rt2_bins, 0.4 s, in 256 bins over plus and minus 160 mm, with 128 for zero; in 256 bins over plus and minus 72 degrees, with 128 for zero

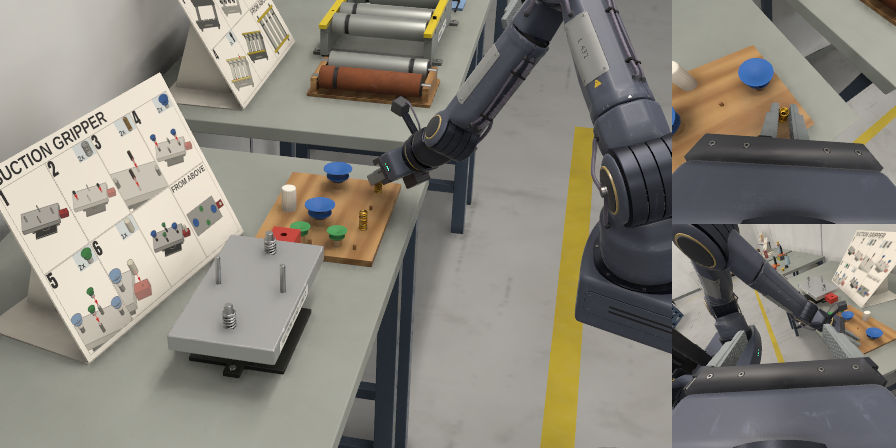R 394 -135 320, -13 95 -27, 98 8 -20, 110. L 588 55 43, 74 -21 -64, -28 -96 0, 14. Camera -351 1575 951, 49 -72 -49, -82 -57 1

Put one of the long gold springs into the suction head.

0 128 128 128 128 128 128 0 127 130 141 128 128 128 236
